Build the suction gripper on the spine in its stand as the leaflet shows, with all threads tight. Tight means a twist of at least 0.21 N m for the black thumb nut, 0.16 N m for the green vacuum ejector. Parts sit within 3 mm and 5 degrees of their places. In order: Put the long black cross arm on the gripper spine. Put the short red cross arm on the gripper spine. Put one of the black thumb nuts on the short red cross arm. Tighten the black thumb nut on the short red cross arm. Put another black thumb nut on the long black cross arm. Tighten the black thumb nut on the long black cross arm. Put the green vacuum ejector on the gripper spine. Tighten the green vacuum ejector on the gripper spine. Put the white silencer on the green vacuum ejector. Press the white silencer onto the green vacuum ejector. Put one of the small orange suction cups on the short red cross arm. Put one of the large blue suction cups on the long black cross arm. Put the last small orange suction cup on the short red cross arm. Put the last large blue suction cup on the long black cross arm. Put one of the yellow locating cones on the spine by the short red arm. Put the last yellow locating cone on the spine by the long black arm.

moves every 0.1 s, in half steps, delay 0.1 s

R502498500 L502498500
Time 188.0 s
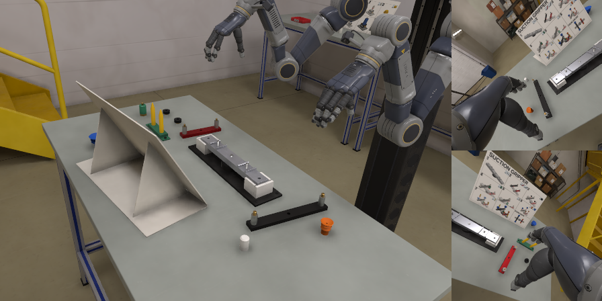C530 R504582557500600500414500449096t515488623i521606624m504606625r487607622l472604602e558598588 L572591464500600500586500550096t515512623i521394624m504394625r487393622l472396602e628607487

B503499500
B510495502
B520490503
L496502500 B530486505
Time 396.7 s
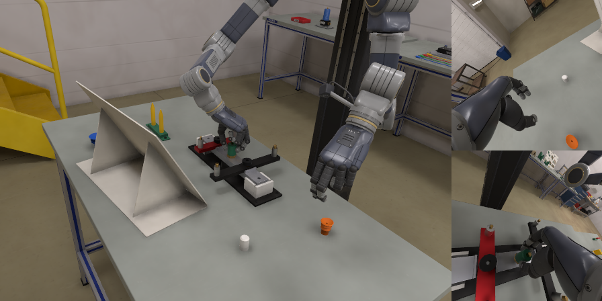C530 R511635497500600501597500476019t513528624i524561626m506562625r490540559l479539554e500582573 L558607408500600500567500574044t515483624i523424626m506424625r490460566l479461559e608596484

R502500502500616502500
R502500502500616502500
R502500502500614500500t506521493r499501498l500501499
R502500502500614500500
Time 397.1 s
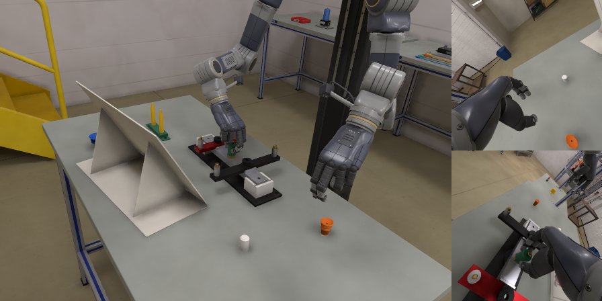C530 R511635497501600500545500410019t513528624i525561626m506563625r490542557l478541552e528594587 L558607408500600500567500574044t515483624i523424626m506424625r490460566l479461559e608595484

R502500502502614502500
R502500502502614502500
R502500504502606502500e647474464
R504502504502594502500
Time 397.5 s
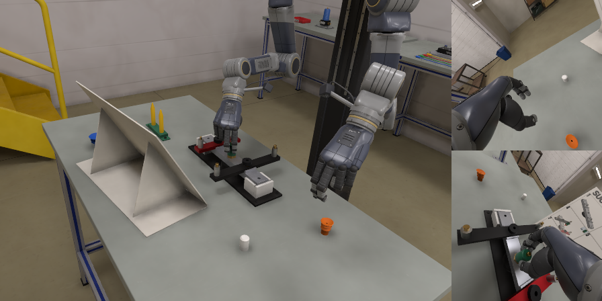C530 R510635497501600499462500407019t514528624i525562626m506562625r490542556l478541552e565593582 L558607408500600500567500574044t515483624i523424626m506424625r490460566l479461559e608596484

R504502504502586502500e591462456
R504502502502582500500e553474467
R504502502502582500500e515490478
R504500502502582502500e501496474
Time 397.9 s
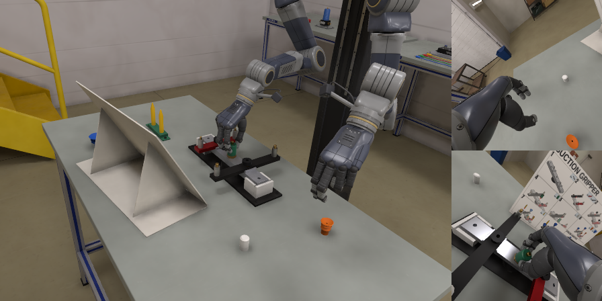C530 R510635497502600499414501449019t514528624i525562626m506562625r490542556l478541552e578588575 L558607408500600500567500574044t515483624i523424626m506424625r490460566l479461559e608595484

R504502502502576502500e505490458
R504500502502560502500
R504500502502530500500
R504500502502508500500
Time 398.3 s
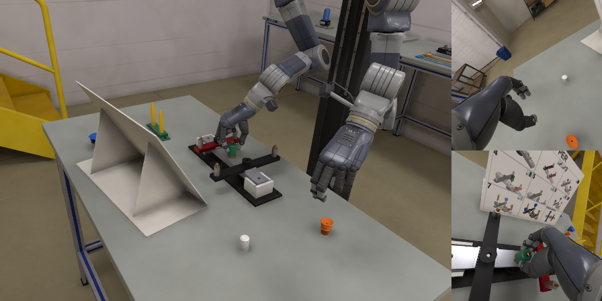C530 R510635497500600499401500489019t514528624i525562626m506562625r490542556l478541552e580585567 L558608408500600500567500574044t515483624i523424626m506424625r490460566l479461559e608595484

hold
hold
R504502504500536498500
R504502504500574498500
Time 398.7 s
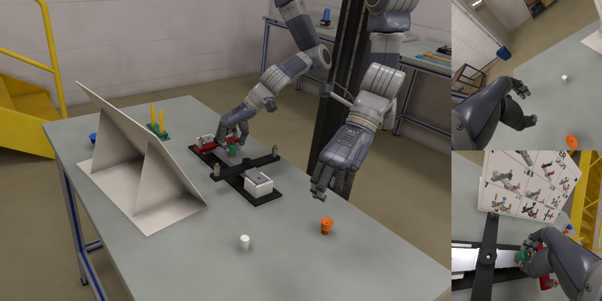C530 R510635497500600499400500500019t515528624i525562626m506562625r490542556l478541552e582584563 L558607408500600500567500574044t515483624i523424626m506424625r490460566l479461559e608595484

R504500502502588500500i497486496r500501499l500501499
R502500502502582500500
R502500502500552500500
hold
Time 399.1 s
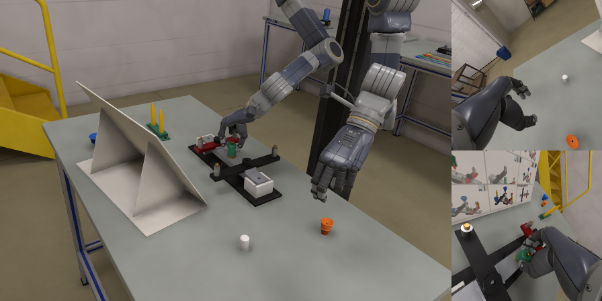C530 R510635497500600500413500550019t514529624i525562626m506562625r490543555l478542551e583576548 L558608408500600500567500574044t515483624i523424626m506424625r490460566l479461559e608595484

hold
hold
R502500504500538500500
R502502504500574500500
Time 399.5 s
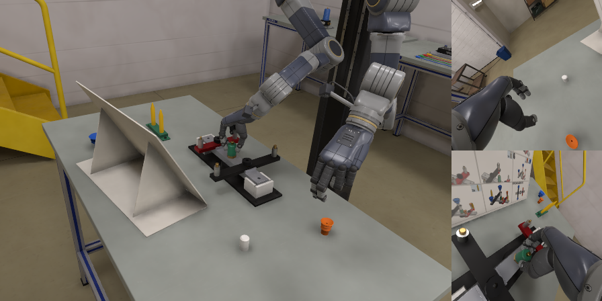C530 R510635497500600500417500555019t514528624i525562626m506562625r490543555l478542551e582575545 L558607408500600500567500574044t515483624i523424626m506424625r490460566l479461559e608595484

R502502502500588498500
R504500504500582498500
R504500504500552498500t510520494i496488495m500489495
R504500506500520498500
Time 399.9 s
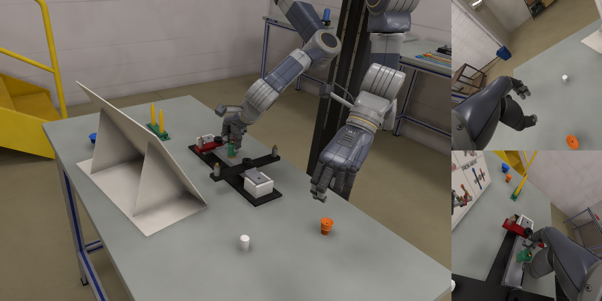C530 R510635497499600500461500592018t509529623i525560626m506564625r490543555l478542551e574566529 L557608408500600500567500574044t515483624i523424626m506424625r490460566l479461559e608595484

Rt514520494
R506500504
R506500504t511516496i498492497m499491497
Rt503505499i499497499m500497499
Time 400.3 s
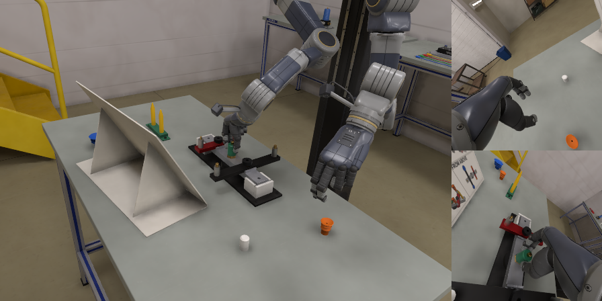C530 R510635497499600500464500593018t509529623i525560625m506564625r490543555l478542551e572565527 L558607408500600500567500574044t515483624i523424626m506424625r490460566l479461559e608595484

R504500504500498500500t499499500i500501500m500501500
R504500504500496500500t499498500i500502500m500502500
R504500504500492500500t500497500i499503500m500503500
R502500502500472498500t500496500i499503500m500504500
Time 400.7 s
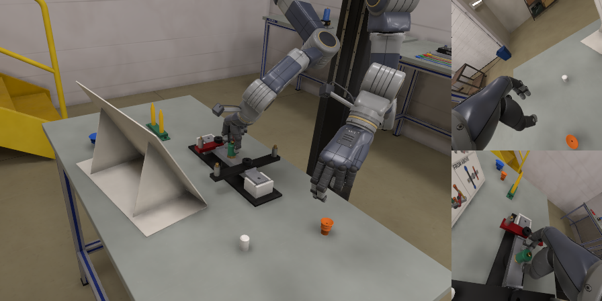C530 R510635497499600500462500593023t508527623i525563626m507566625r490543555l478542551e573565528 L558607408500600500567500574044t515483624i523424626m506424625r490460566l479461559e608595484

R502500502498446498500t503494500i500510499m500506500r500499504l501498503e533532547
R502500504498422500500t505496501i499510499l501497505
R500498504500406502500t505498501i499507500r500498506l500499503
R500496504500400500500i499501500r500499503l500499505
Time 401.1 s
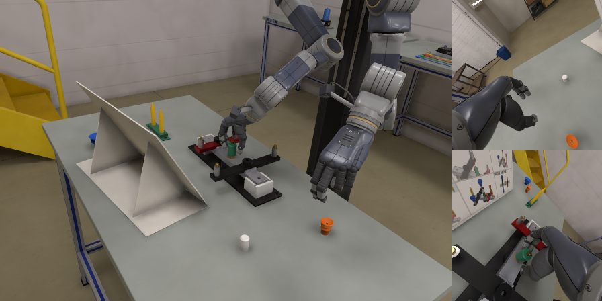C530 R511635497500600500419500559037t513521624i524574625m507572625r490541560l478540555e581574543 L558607408500600500567500574044t515483624i523424626m506424625r490460566l479461559e608596484

R500498504500398500500t502500500r500500502
R500500504500402500500i500498500r500500502l501499504e493554610
R498500504500406500500r500500502l501500502e463558613
R498500502500404500500r500500502
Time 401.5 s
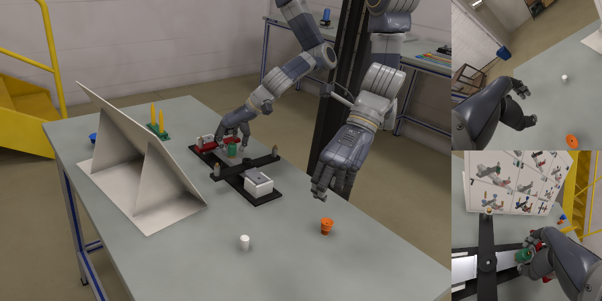C530 R511635497501600500401501489036t515521624i524573625m507572625r490541563l479539559e580586567 L558607408500600500567500574044t515483624i523424626m506424625r490460566l479461559e608596484

R500500502500400500500r500500502
R502500502500398498500
R500498502500400498500
R500498502498414500500r500500501
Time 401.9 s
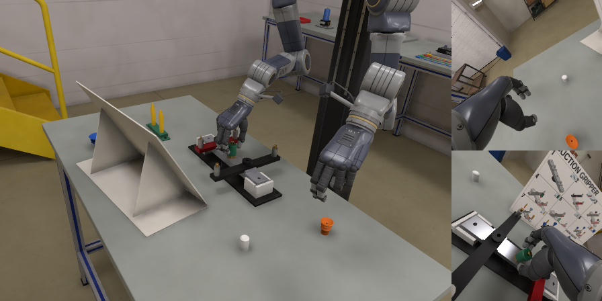C530 R510635497500600501429501430036t515521624i524572625m507572625r490541565l479539560e567593582 L558607408500600500567500574044t515483624i523424626m506424625r490460566l479461559e608595484

R500500502498430500500
R502500502500454498500
hold
hold
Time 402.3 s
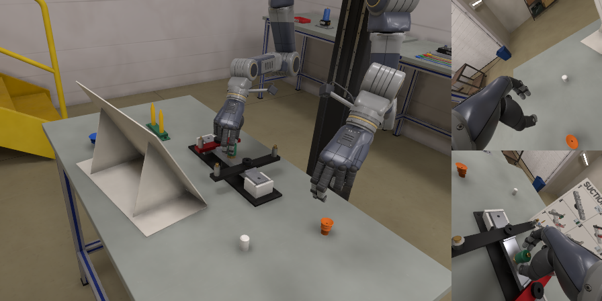C530 R510635496500600500466500406036t515521624i524572625m507572625r490541566l479539560e558595586 L558607408500600500567500574044t515483624i523424626m506424625r490460566l479461559e608595484

hold
R500500504500500500500
hold
Rt500505500i500496500m500495500
R500502504500504500500
R502502504500506500500i500496500m500495500
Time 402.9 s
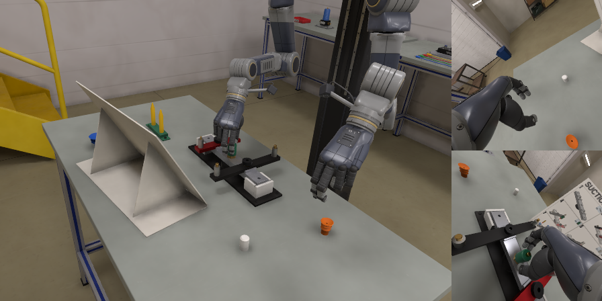C530 R510635497500600500466500406031t515523624i524570625m507569625r490541566l479539560e558595586 L558607408500600500567500574044t515483624i523424626m506424625r490460566l479461559e608595484

R502502504500506500500t500504500i500496500m500495500
R502500504500506500500t500504500i500496500m500495500
R500498504500506500500t500504500i500496500m500495500
R500498504500514500500t500501500i499500500m500499500
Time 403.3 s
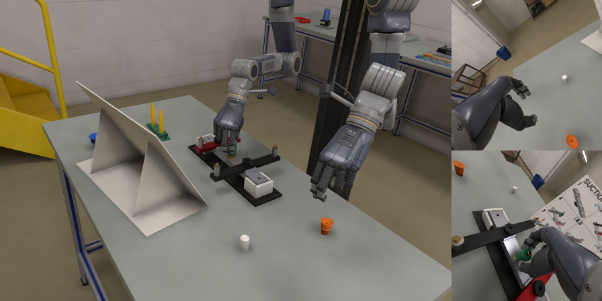C530 R510635497500600500462500408023t515527624i524566625m507565626r490541566l479539560e560595586 L558607408500600500567500574044t515483624i523424626m506424625r490460566l479461559e608595484

R500500504500538500500t501509498i499497499m499495498r500500499l500500499
R502500504500562500500t502517495i499493498m499492496r500500497l500500497
R502500502500572500500t502517494i499491497m499491496l501500497
R502498500500564502500t504517494i499490497m500491496r500500497e506498484
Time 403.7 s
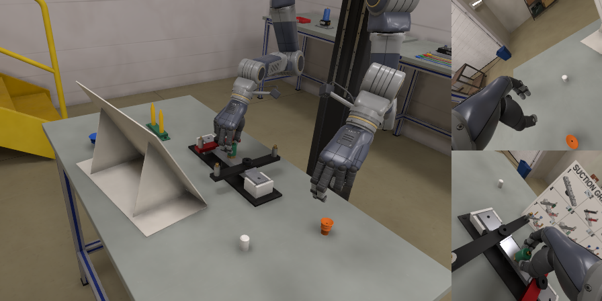C530 R510635497501600500434501425019t513530624i524566625m506563625r490541564l478539558e563594585 L558607408500600500567500574044t515483624i523424626m506424625r490460566l479461559e608596484

R500498500500536502500t507518494i498490497m500491496r500500497l501501498
Rl501500498
Rt511519495r500500497l500500498
Rl500500498
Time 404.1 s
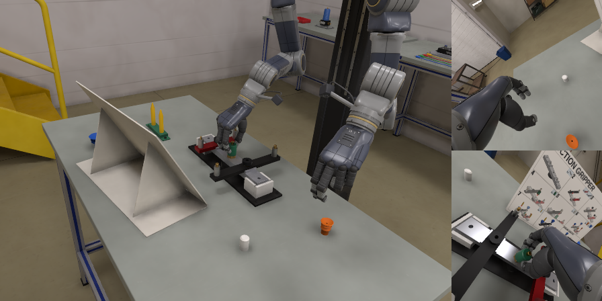C530 R510635497500600500419500442018t509530623i524564625m506562624r490540561l479540555e564594584 L558607408500600500567500574044t515483624i523424626m506424625r490460566l479461559e608595484

R500498502498508500500t512519494r500501497l500500498
R500498504500532500500
R500498504500544500500t513519494r500501498l500501498
R500498502500530500500
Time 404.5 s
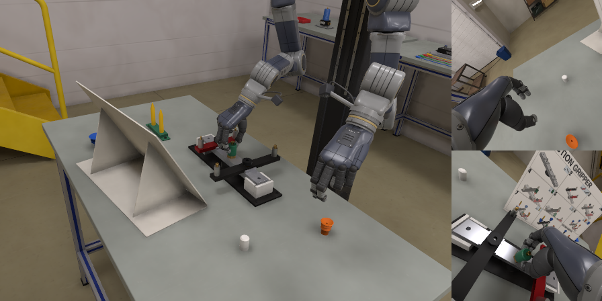C530 R510635497501600500414500450018t509530623i524564625m506562624r490541558l479540553e564594582 L558607408500600500567500574044t515483624i523424626m506424625r490460566l479461559e608595484

Rt512519494i498490497m500497500r500501499
hold
R504498498498502500500t513519494r499501499l500501499
hold
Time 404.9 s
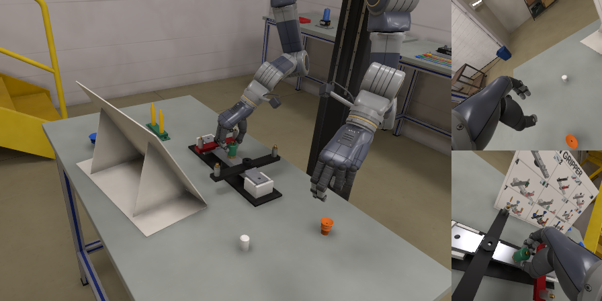C530 R510635498500600500408500462016t511530623i524564625m506558624r490542557l478541551e566593580 L558607408500600500567500574044t515483624i523424626m506424625r490460566l479461559e608595484

hold
R504500498500524500500
R504500498500546500500t514519494m500498499r500501500
R504498496500536500500
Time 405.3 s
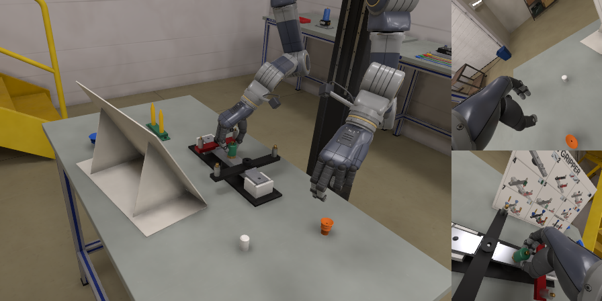C530 R509635498500600500404500474015t511531623i523564625m506558624r490542556l478542551e571591574 L558607408500600500567500574044t515483624i523424626m506424625r490460566l479461559e608595484

Rt514518494m500497498
Rt515518494
hold
R502498492498504500500m500499500
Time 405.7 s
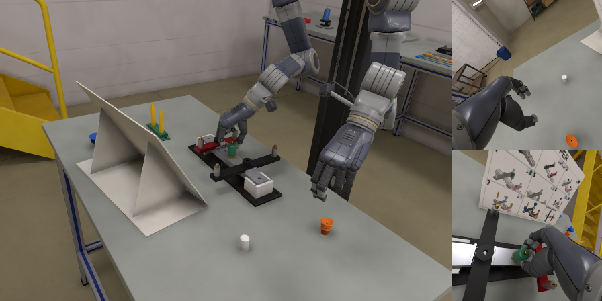C530 R510635499500600501401500484013t511531623i523564625m506555622r490543556l478542551e572590572 L558607408500600500567500574044t515483624i523424626m506424625r490460566l479461559e608595484

R504500492498524500500i498490497
R504500492498542500500t515519493
R504500490498534500500
R502498490t515517494m500500499
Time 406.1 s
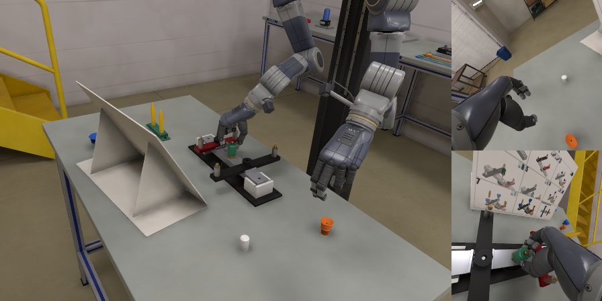C530 R510635499500600500400500501012t511532623i523563625m506555622r490543556l478542551e576588567 L558607408500600500567500574044t515483624i523424626m506424625r490460566l479461559e608595484

Rm500499499
hold
Rt511513496i499492498
R502500490498502500500t504504499i500498499m500501500
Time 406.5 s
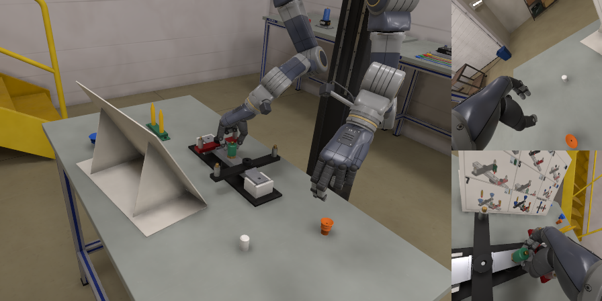C530 R510635499500600500400500507011t510533623i522563625m506555622r490543556l478542551e577587565 L558607408500600500567500574044t515483624i523424626m506424625r490460566l479461559e608595484

R502500490498504500500t500499500i500501500
R502498492500504500500t501498500i500502500m500503500
R502498494500504498500t503497500i500504500m500504500
R502500496t503497500i500505500m500504500
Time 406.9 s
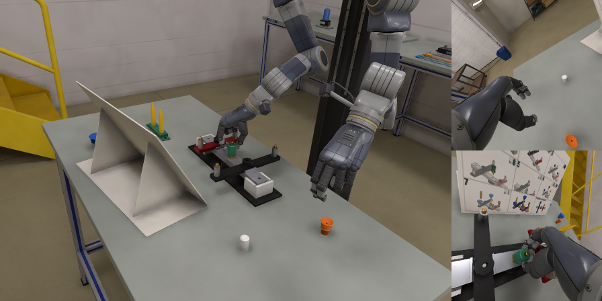C530 R510635498500600500400500510017t507529623i522565625m506557622r490543556l478542551e578586563 L558607408500600500567500574044t515483624i523424626m506424625r490460566l479461559e608595484

Rt506491501i500509500m500514502r500498503l500499504
Rt509490501i501505500m500517503r500499503l500499503
R502500502500500500500t508492502i501503501r500498506l501498505
R502500504t503498501m500504502r500499504l501500503
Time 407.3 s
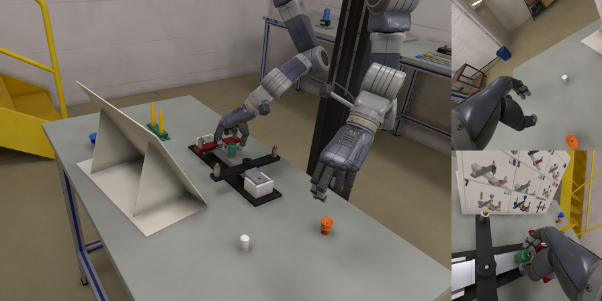C530 R510635497500600500401500510039t514519624i523573625m506573624r490542559l478540554e578586562 L558608408500600500567500574044t515483624i523424626m506424625r490460566l479461559e608595484

Rt500501500m500499500l500500503
Rt499502500m500498500r500500502l500500503
Rr500500502l500500502
Rr500500502
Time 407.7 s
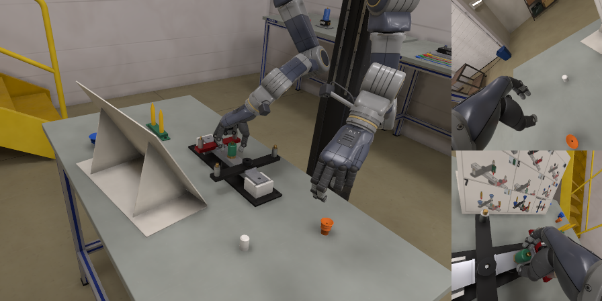C530 R510635497500600500401500511039t515519624i523574626m506574625r490541564l478540558e578586562 L558607408500600500567500574044t515483624i523424626m506424625r490460566l479461559e608595484

R500500504r500500502l501500501
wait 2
Rl500499501
hold
R502488502 L492502504500502500500t500499500i500501499m501501500
R502470502 L476510505500504500500
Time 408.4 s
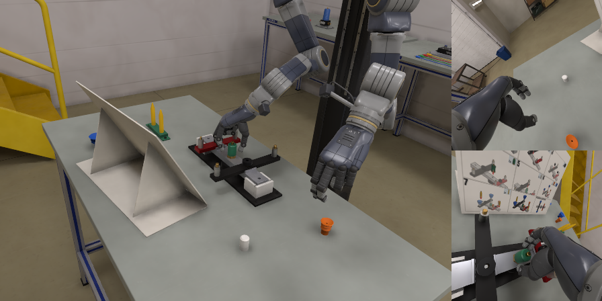C530 R510635498500600500401500511039t515519625i523574626m506574625r490541566l478539560e578586563 L558608408500600500567500574044t515483624i523424626m506424625r490460566l479461559e608595484

R500444504 L454520507500512500500i500501500
R498418508500498500500 L432530510498522500500
R488408518500496500500e508492486 L420536514498528500500
R471412535500494500500 L416538516500534500500
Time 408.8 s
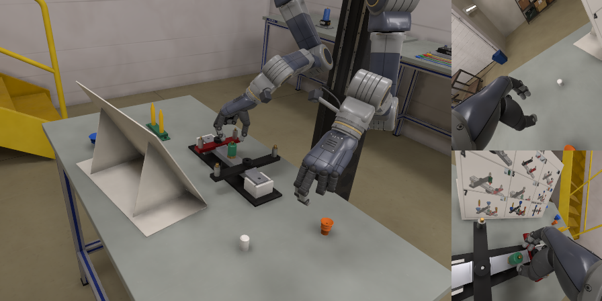C530 R509621498500600500400500510039t515519625i523574626m506574625r490541566l478539560e581583560 L546613409500600500576500565042t515482624i523425626m507425625r490460566l479461559e608595479

R457428555500490500500 L414542516500536500500
R448446571500488500500 L414546514500536502500
R442464580500488500500 L420550514500532502500
R438476582500486500500e465524523 L432556510498526502500
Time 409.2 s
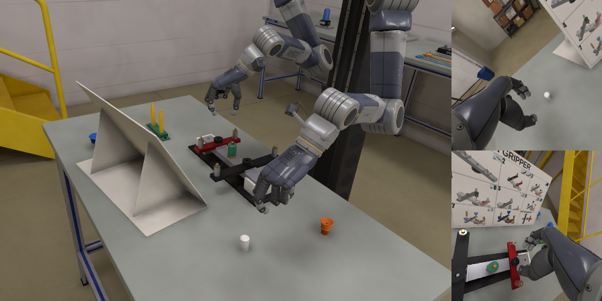C530 R499607510500600500400500502039t515519625i523573626m506574625r490541566l478539560e578586562 L527623411500600501590499543042t515482624i523425626m507425625r490460566l479461559e605592469

R436486582500486500500e457526525 L452556509498518502500
R436494582500486500500 L474546505
R436496582500484502500 L490530504
R434496582500484502500
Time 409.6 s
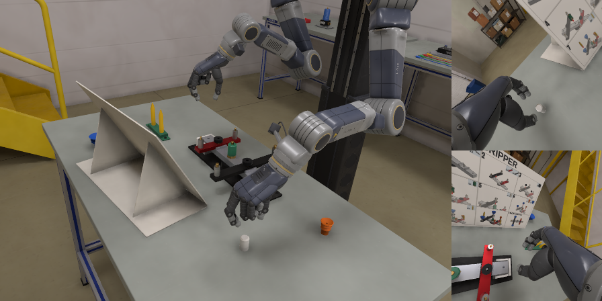C530 R485605527501600500400501491039t515519625i523573626m506574625r490541566l478539560e568591567 L518634412500600500594500533042t515482624i523425626m507425625r490460566l479461559e603591466

R434494584500486500500
R436494586500486500500 L502498502
R436496582500486500500e416522586
R434496580500486500500e407512620 L500498502500502500500
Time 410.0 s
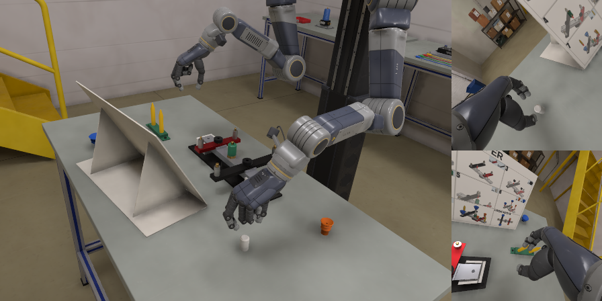C530 R470604545500600500402500480039t515519625i523573626m506574625r490541566l478539560e552596579 L518635412500600500594500533042t515482624i523425626m507425625r490460566l479461559e603591467

R436498580500486500500e419498614
R436496578498488502500e440490588
R440502580498490500500e456486571
R442506578498492500500e464482559
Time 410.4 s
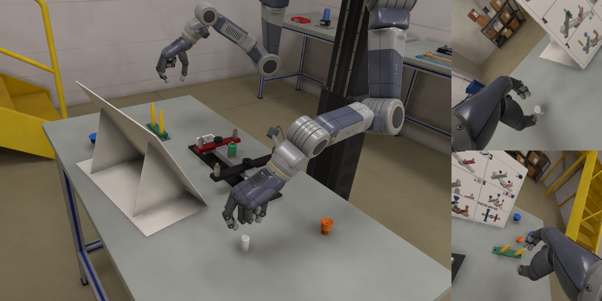C530 R457603560500600500404500471039t515519625i523573626m506574625r490541566l478539560e540595596 L517635413500600500595500533042t515482624i523425626m507425625r490460566l479461559e603591467

R452514565500494502500e479486541
R471524541
R487522520
R496510506
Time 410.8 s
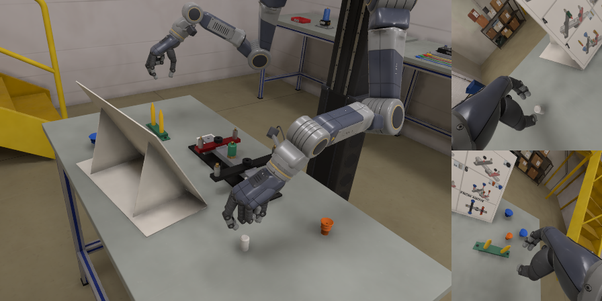C530 R446607573500600500406500467039t515519625i523573626m506574625r490541566l478539560e535592604 L517635413500600500595500533042t515482624i523425626m507425625r490460566l479461559e603591466

R502500500500500500500
hold
hold
R502500502
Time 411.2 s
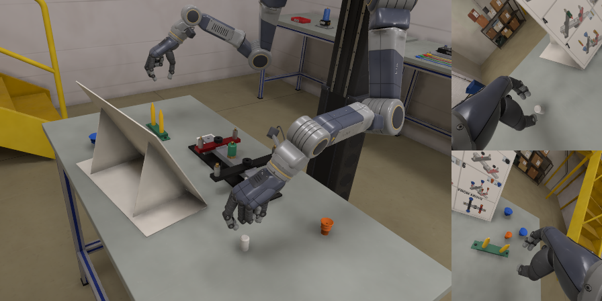C530 R446608574500600500406500467039t515519625i523573626m506574625r490541566l478539560e536592604 L517635412500600500595500533042t515482624i523425626m507425625r490460566l479461559e603591466

hold
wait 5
L506520498
L508540494
L506550494500498500500
